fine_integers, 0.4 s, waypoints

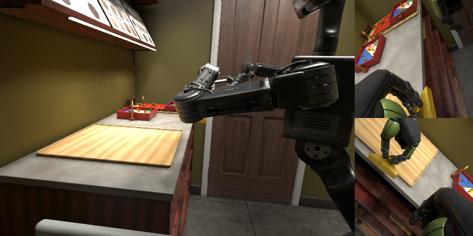R 404 -278 1012, 0 0 -100, 86 52 0, 7, tips 15 31 124, 15 63 126, 6 43 74, -10 41 66, -21 39 60. L 464 -107 989, 0 0 -100, -71 71 0, 4, tips 15 -38 124, 23 -58 125, 6 -55 125, -10 -43 56, -22 -42 51. Base. Camera 50 854 1196, 48 -85 -22, -86 -50 4
40365,-27762,101234,-15439,-27358,71,680,1478,3122,12403,1538,6290,12573,639,4315,7435,-1003,4067,6599,-2104,3920,5977,46405,-10704,98886,12052,-28986,-48,423,1489,-3767,12418,2338,-5839,12543,633,-5542,12497,-1029,-4307,5606,-2198,-4195,5086,0,0,0

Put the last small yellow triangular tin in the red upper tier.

40395,-27823,101211,-15438,-27355,63,636,1555,3152,12380,1487,6232,12566,634,4319,7449,-1005,4065,6604,-2158,3903,5917,46431,-10762,98877,12050,-28987,-57,0,1724,-4702,12119,2163,-4970,12242,651,-5431,12484,-1042,-4335,5594,-2139,-4133,5107,7669,-9261,-319
